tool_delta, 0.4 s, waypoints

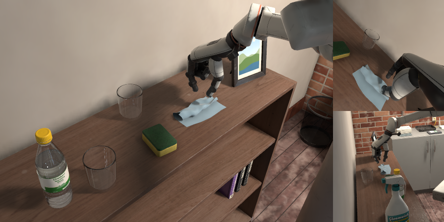R 137 614 903, 1 100 1, -83 1 55, 15, tips 22 40 177, 23 91 178, 8 62 106, -14 57 94, -31 55 85. Camera 1631, 2 62 79, 100 -3 0

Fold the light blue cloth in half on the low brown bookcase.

R606509508513499477501t500500500i500501500m499500500r500500500l500500500
